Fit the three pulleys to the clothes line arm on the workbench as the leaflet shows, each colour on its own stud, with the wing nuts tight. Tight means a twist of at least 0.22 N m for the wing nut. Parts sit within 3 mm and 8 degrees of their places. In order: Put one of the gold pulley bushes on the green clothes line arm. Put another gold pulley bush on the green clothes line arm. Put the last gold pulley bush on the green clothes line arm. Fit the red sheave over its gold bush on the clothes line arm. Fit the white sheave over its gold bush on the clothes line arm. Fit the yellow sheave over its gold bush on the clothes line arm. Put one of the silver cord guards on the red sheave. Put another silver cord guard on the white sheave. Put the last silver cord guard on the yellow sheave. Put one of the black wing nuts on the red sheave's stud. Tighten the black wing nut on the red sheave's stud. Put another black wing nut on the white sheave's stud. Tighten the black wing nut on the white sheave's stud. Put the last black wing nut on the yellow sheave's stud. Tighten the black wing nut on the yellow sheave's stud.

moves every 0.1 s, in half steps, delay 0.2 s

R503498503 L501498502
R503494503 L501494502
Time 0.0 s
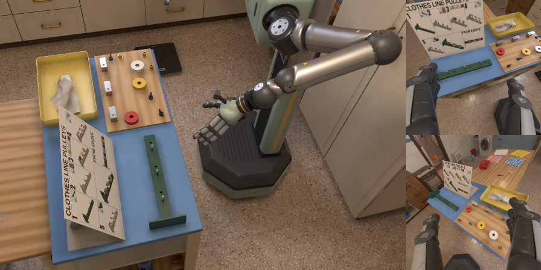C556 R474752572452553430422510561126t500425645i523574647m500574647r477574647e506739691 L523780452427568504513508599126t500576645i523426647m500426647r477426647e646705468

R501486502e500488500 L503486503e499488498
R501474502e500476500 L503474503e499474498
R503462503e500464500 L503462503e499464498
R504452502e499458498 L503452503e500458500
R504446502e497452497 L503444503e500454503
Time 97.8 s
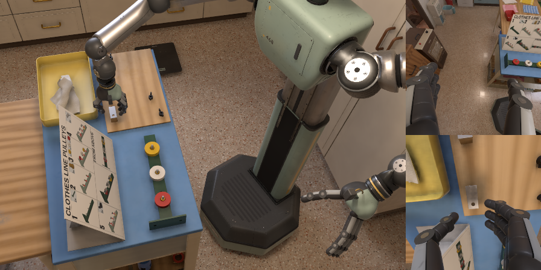C556 R438836502502600501597497523046t500466645i523529647m500529647r477529647e480741554 L591740348432568473469508595126t500576645i523426647m500426647r477426647e695665414

Rt500501500
Rt500504500i500499500m500499500r500499500
Rt500501500i500501500m500501500r500501500
hold
R499504508t500501500
R498514520e499494506
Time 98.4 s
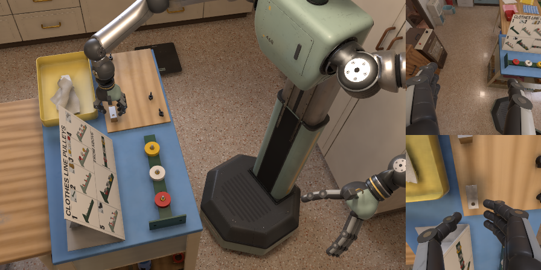C556 R438836502502600502597497523042t500468645i523528646m500528646r477528646e480741554 L591740348432568473469508595126t500576645i523426647m500426647r477426647e695665414

R497524528e499494508
R494530528t500501500
R496532521
R499530511
R501522502t500503500i500497500m500497500r500497500
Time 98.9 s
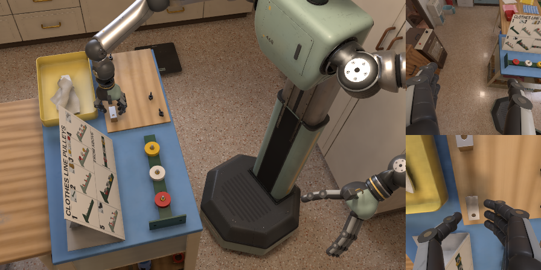C556 R436843508503600502597497523042t500469645i523528646m500528646r477528646e480741556 L591740348432568473470508595126t500576645i523426647m500426647r477426647e695665414

R503512500t500506500i500493500m500494500r500493500
Rt500510500i500490500m500490500r500490500
Rt500506500i500497500m500497500r500497500
Rt500504499i500499500m500499500r500499500
Rt500501500i500499500m500499500r500499500
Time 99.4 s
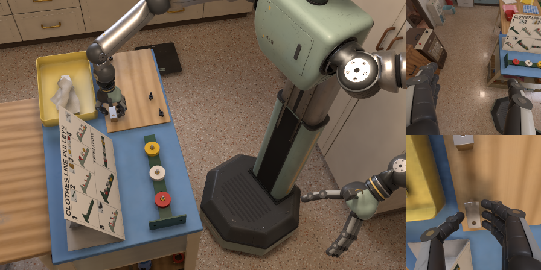C556 R437846508503600502597497523028t500477645i523521646m500522646r477521646e481743555 L591740348432568473470508595126t500576645i523426647m500426647r477426647e695665414

Rt500504500i500495500m500496500r500495500
hold
Rt500504500m500496500
Rt500502499i500500499m500500499r500499499
Rt500505498i500498499m500499499r500498499
Rt500506498
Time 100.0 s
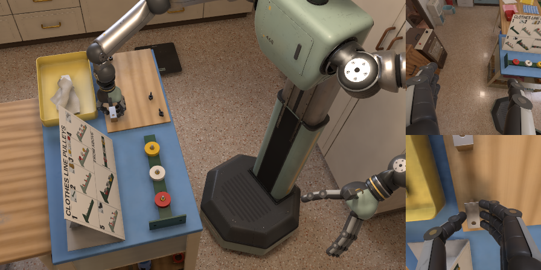C556 R437846508503600502597497523024t500478645i523519647m500519646r477519647e481743555 L591740348432568473470508595126t500576645i523426647m500426647r477426647e695665414

Rt500507498i500496499m500497500r500496499
Rt500506498
hold
Rm500497499
hold
